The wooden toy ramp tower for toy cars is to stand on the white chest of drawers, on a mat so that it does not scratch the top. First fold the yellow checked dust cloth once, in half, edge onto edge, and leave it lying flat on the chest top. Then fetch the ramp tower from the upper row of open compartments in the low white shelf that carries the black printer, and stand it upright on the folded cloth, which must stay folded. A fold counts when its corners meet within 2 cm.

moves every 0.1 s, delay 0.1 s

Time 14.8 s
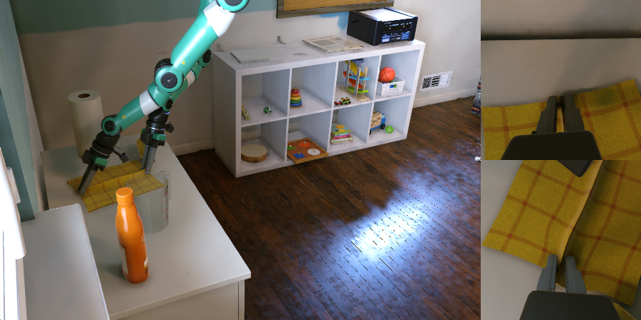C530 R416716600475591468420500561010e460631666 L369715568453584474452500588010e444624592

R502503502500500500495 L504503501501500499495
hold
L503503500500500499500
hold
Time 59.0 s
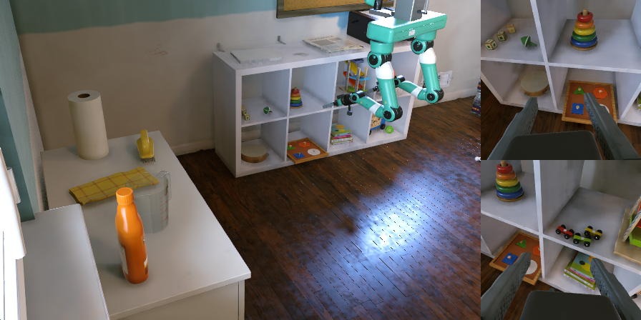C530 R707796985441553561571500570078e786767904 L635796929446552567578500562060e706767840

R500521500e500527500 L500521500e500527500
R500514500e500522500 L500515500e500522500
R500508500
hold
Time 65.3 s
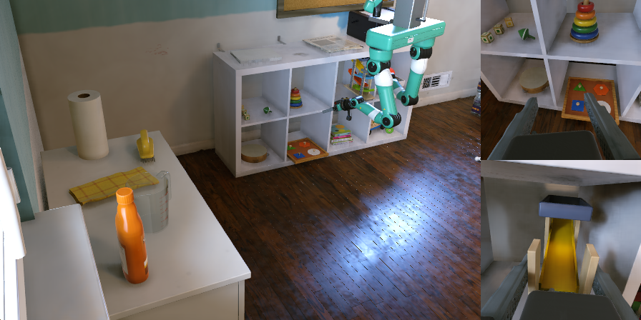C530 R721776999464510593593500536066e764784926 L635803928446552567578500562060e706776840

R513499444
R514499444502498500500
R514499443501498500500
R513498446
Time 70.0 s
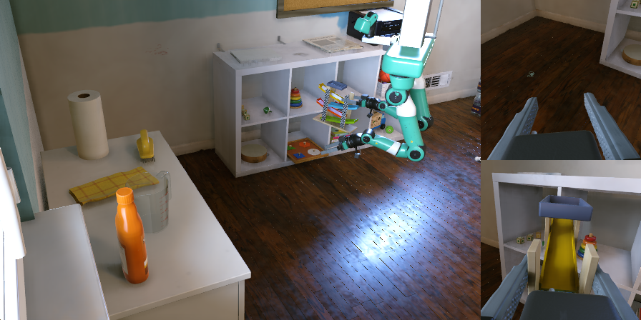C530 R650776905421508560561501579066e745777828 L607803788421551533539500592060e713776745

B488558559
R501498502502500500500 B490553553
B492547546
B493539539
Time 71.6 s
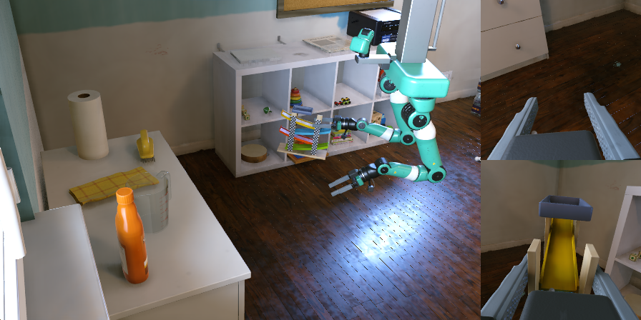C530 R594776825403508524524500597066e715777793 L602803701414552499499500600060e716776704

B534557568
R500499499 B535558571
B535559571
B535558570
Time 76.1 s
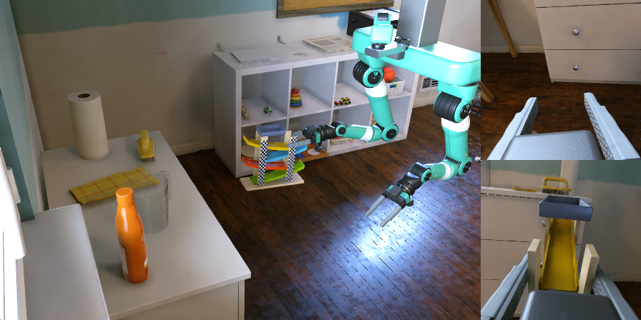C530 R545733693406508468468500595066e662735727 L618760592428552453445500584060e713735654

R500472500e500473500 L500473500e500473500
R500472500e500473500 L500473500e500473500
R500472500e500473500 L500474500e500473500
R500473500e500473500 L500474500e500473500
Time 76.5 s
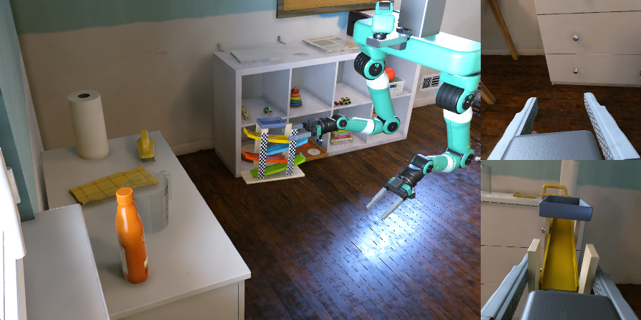C530 R545724693405508468468500595066e662726727 L618751592428552453445500584060e713726654

R500471500e499473500 L499472500e500473500
R499471499e499473501 L499472500e500473500
R499471499e499473501 L499472500e500472500
R499471499e499472501 L500472500e500472500
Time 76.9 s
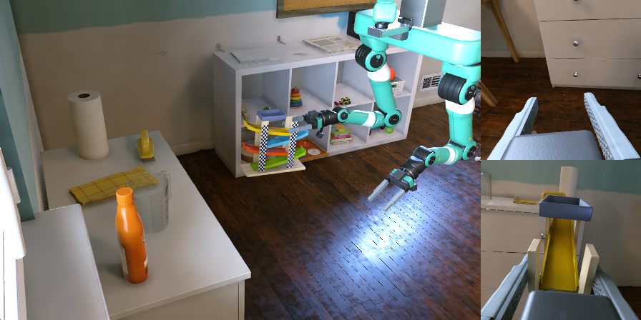C530 R545715693405508468468500595066e663718727 L618742592428552453445500584060e713717654

R500470500e500472500 L500472500e500472500
R500471500e500472500 L500473500e500472500
R500471500e500472500 L500473500e500472500
R500472500e500472500 L500473500e500472500
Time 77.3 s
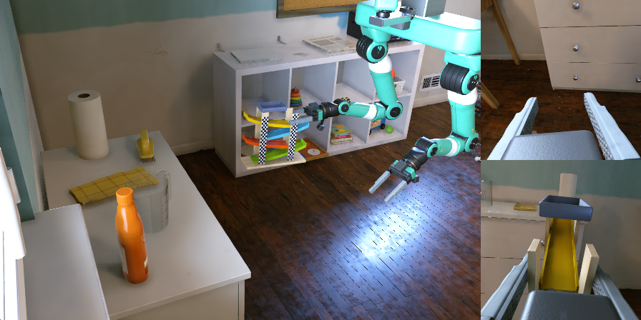C530 R545706693405508468468500595066e662709727 L618733592428552453445500584060e713708654

R500472500e500472500 L500473500e500472500
R500471500e500472500 L500472500e500472500
R500470500e500472500 L499471500e500472500
R500470500e500472500 L499472500e500472500
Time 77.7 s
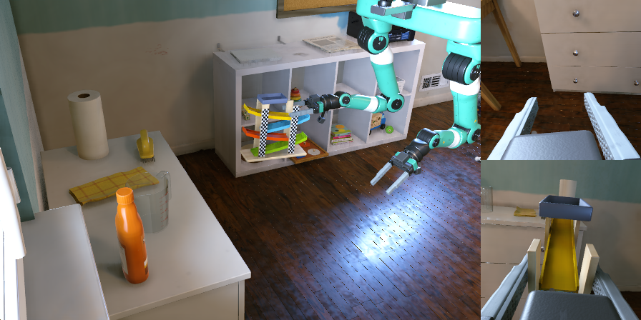C530 R545697693405508468468500595066e662700727 L618724592428552453445500584060e713699654

R500471500e499472500 L499472500e500472500
R499471500e499472501 L500473500e500472500
R499472499e499472501 L500472500e501472500
R500472499e499472501 L500473500e501472500
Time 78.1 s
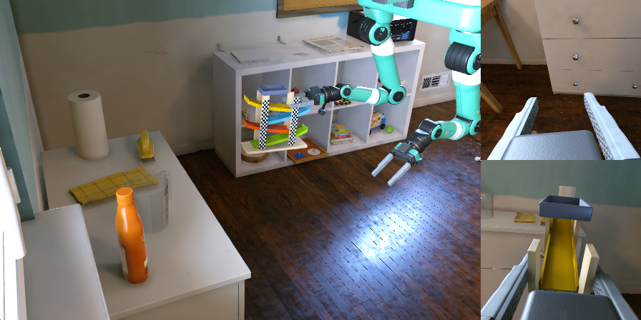C530 R545687693405508468468500595066e662688727 L618714592428552453445500584060e713688654

R500474499e500472501 L500475500e501472500
R500477500e501472500 L500478500e501472500
R500480500e500476500 L500482500e501476500
R500485500e500482500 L500486500e501482500
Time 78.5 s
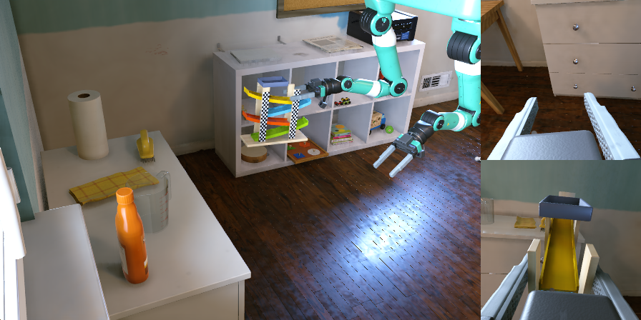C530 R545680693405508468468500595066e662682727 L618707592428552453445500584060e713681654

R500489500e500489500 L500491500e500489500
hold
L499497500
hold
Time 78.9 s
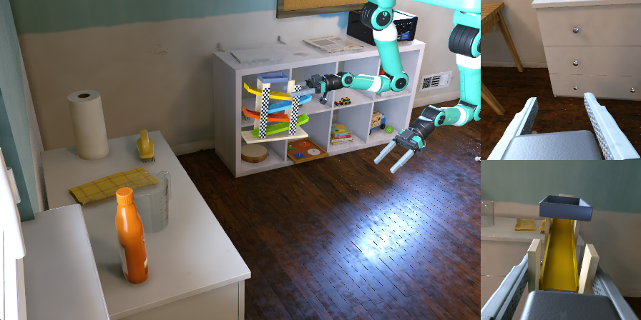C530 R545676693405508468468500595066e663677727 L618703592428552453445500584060e713676654

hold
hold
R498497497
R489489484500497501500
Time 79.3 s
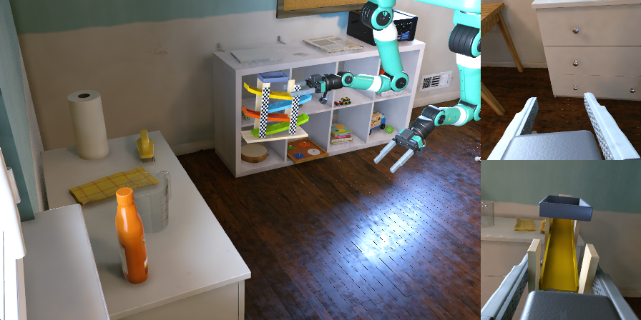C530 R545676693405508468468500595066e663677727 L618703592428552453445500584060e713677654

R478480469500495501500
R469472458499493501500
R466469453499492502500
R466470451499492502500
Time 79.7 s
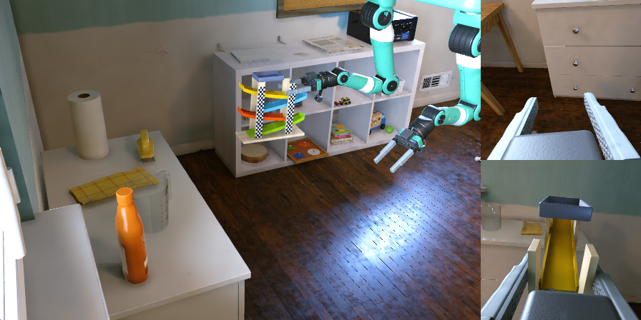C530 R538671683407509463463500593066e653680727 L618703592428552453445500584060e713677654

R465472449499491501500
R464476448499492501500
R463480448499493501500
R462485447500494502500
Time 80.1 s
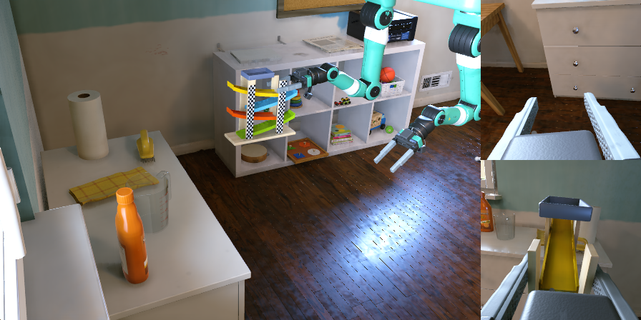C530 R527663667411508455455500589066e633684721 L618703592428552453445500584060e713677654

R462489447500495501500
R462491446500495501500
R462491446500495500500
R462491446500494501500
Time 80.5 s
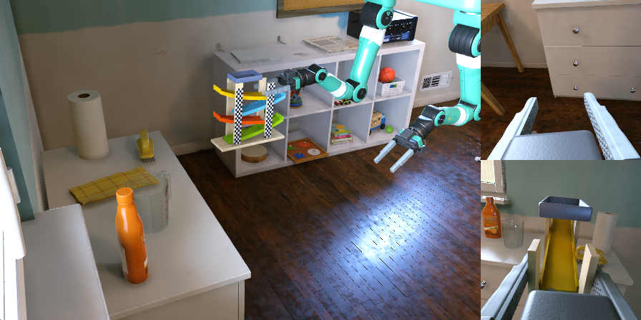C530 R514659650414507450450500587066e616682711 L618703592428552453445500584060e713677654

R463492449500495501500
R474494463500496501500
hold
R495498493500499500500
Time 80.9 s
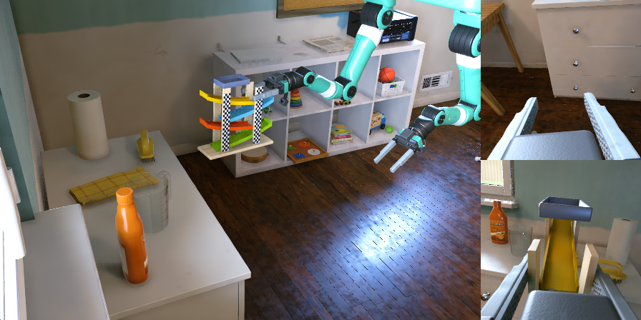C530 R504657635416507446446500584066e603677701 L618703591428551453445500584060e713677654

hold
L500500500
hold
hold
hold
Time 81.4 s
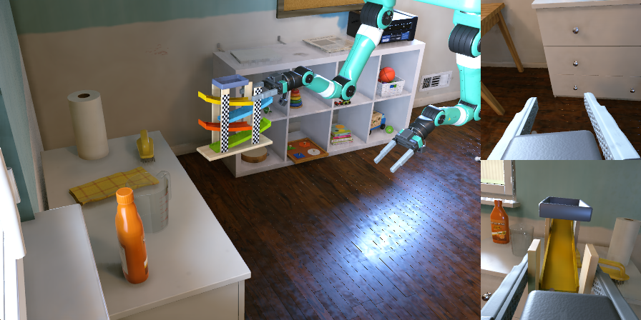C530 R503657634417508445445500584066e601676699 L618703592428552453445500584060e713676654

R499499501
hold
hold
R500499501
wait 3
B502499500
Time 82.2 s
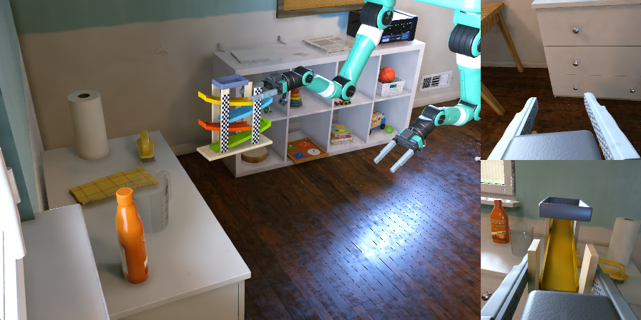C530 R503657634417508445445500584066e601676700 L618703592428552453445500584060e713676654

B508498500
B518497500
B528496500
B538495500
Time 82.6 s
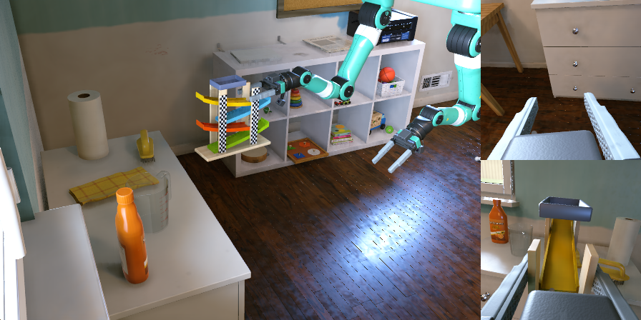C530 R500657633417508445445500584066e598676698 L615703591428552453445500584060e710676653

B546494500
B552493500
B558492499
B562491499
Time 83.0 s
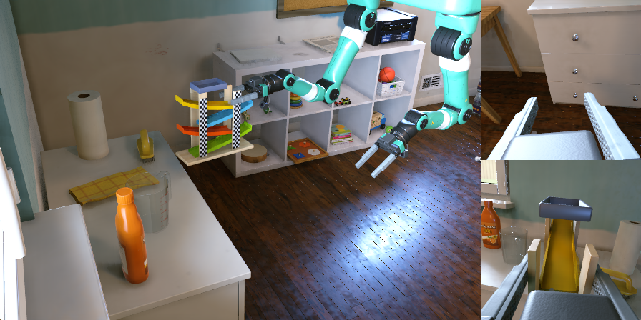C530 R483657625417508445445500584066e581676690 L598703582428552453445500584060e692676645

B566490500
B568490500
B568490500
B567491500
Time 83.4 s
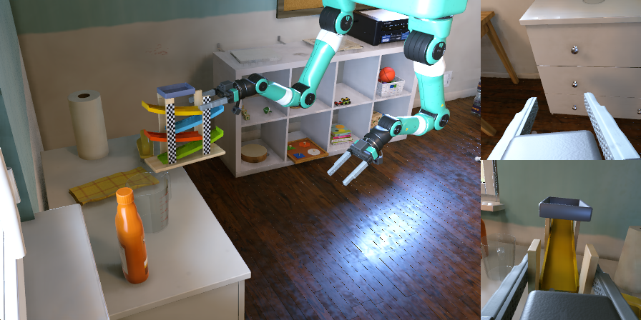C530 R457657613416508446445500584066e555676678 L572703570428552453445500584060e666676633

B565491500
B561491500
B556492500
B549493500
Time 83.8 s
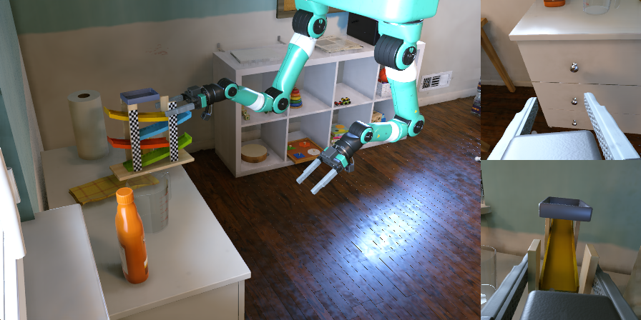C530 R431657601416508446445500584066e529676666 L545703558428551453445500584060e641676621

B542494500
B534495500
B525497500
B516498500
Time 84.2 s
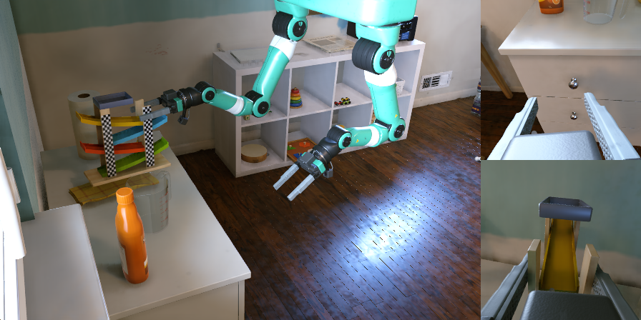C530 R412657592416508446445500584066e510676657 L527703549428551453445500584060e621677612

hold
hold
hold
hold
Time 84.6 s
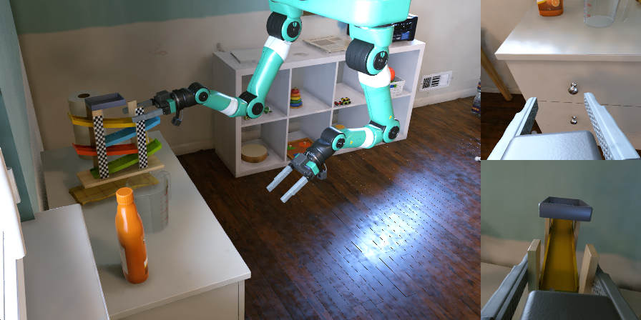C530 R410657591416508446445500584066e508676656 L525703548428552453445500584060e620677611

hold
hold
R486502491499499501500
R474506482499498501500
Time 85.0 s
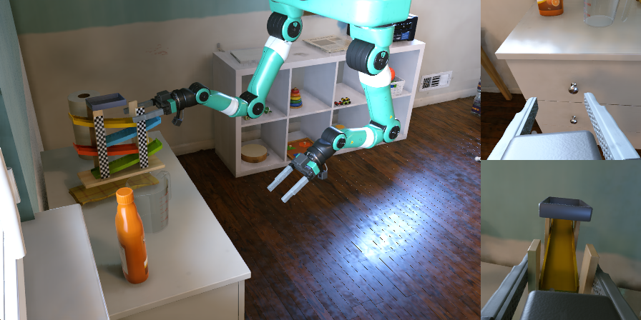C530 R410657591416508446445500584066e508676656 L525703549428552453445500584060e620676611

R472512481
R480518486500499500500
R490521494501499499500
R496519497
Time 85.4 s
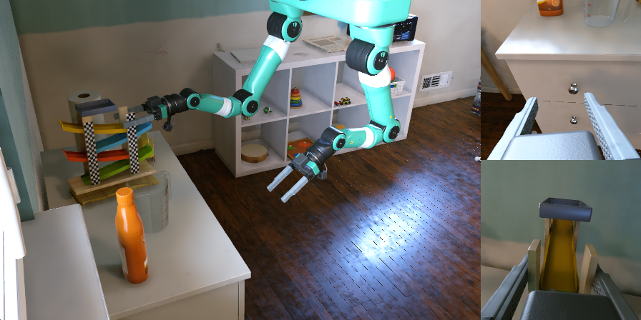C530 R402660586417507444444500583066e503672653 L525703548428552453445500584060e620676611

R498516499501500499500
R500514500501500499500
R500509500
R500506500
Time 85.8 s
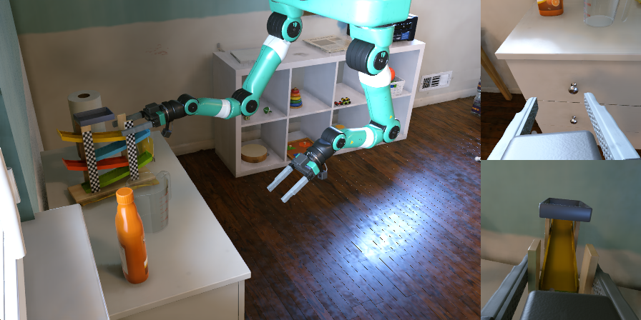C530 R401666585418509444444500583066e502672653 L525703548428552453445500584060e620676611

hold
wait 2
R501505500501500499514
hold
hold
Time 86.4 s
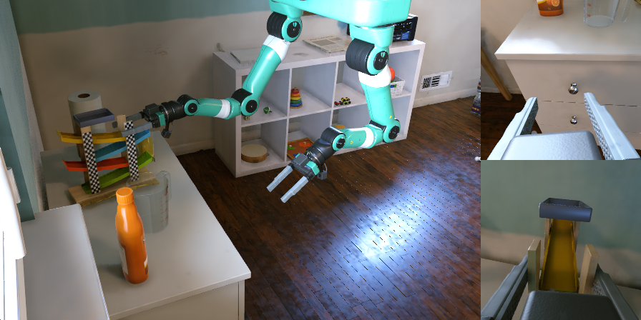C530 R401666585418509444444500583066e502672653 L525703548428552453445500584060e620676611

hold
hold
hold
hold
hold
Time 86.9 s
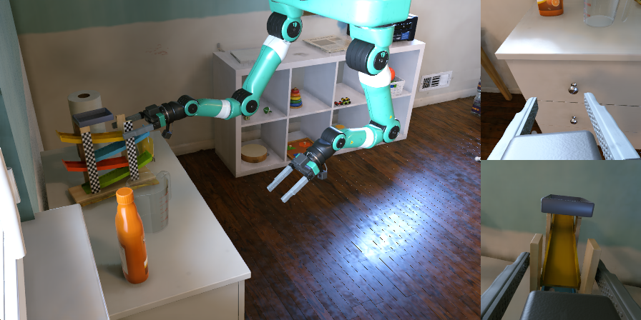C530 R401668585418510444444500583080e503672653 L525703548428552453445500584060e620676611

R501500500
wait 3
R511500508
R523500515
R533500522
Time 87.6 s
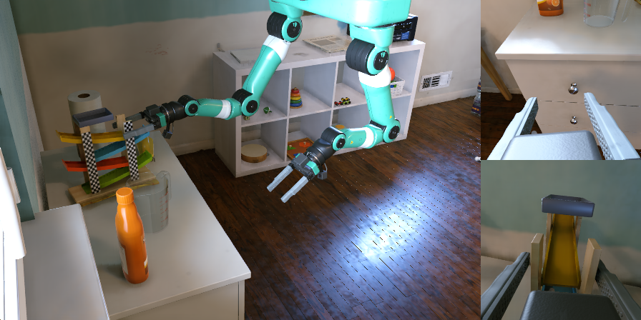C530 R402668586418510444444500583080e503672654 L525703548428552453445500584060e620676611

R536499524
R537498525
R538497526
R541495528
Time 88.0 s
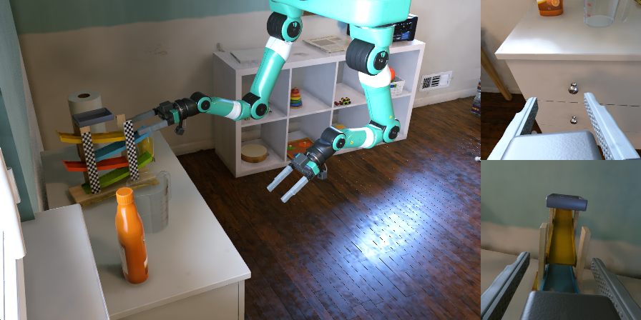C530 R415667594418511444444500583080e516680662 L525703548428552453445500584060e620677611

R544493530
R549489533
R550487534
R538489525
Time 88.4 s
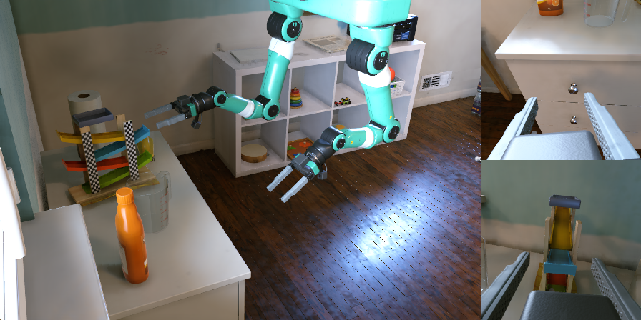C530 R427666603418511444444500583080e525683668 L525703548428552453445500584060e620677611

R522493514
hold
hold
hold
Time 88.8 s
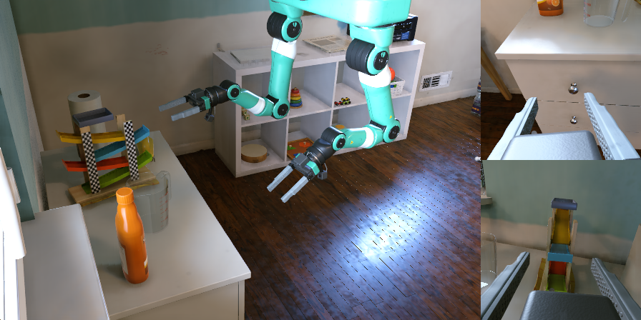C530 R436663609418510444444500583080e533684673 L525703548428552453445500584060e620676611

hold
hold
hold
hold
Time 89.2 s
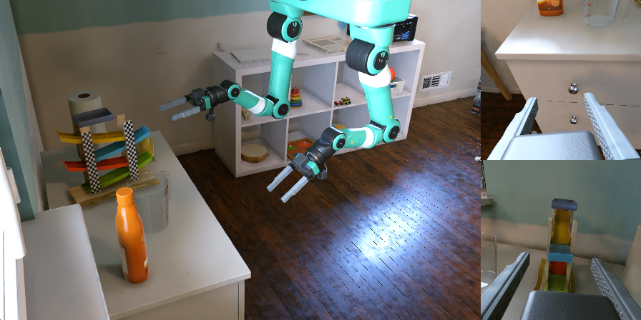C530 R437663609418510444444500583080e533684673 L525703548428552453445500584060e620676611

hold
hold
hold
hold
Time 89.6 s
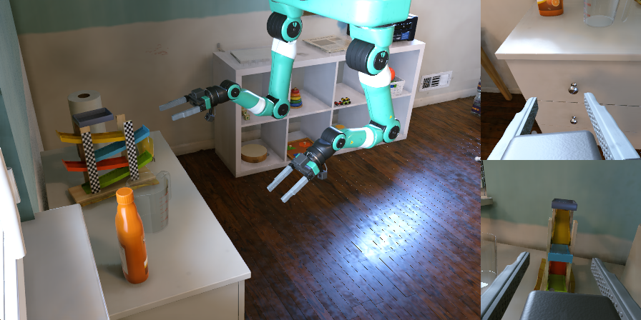C530 R437663609418510444444500583080e533684673 L525703548428552453445500584060e620676611

done
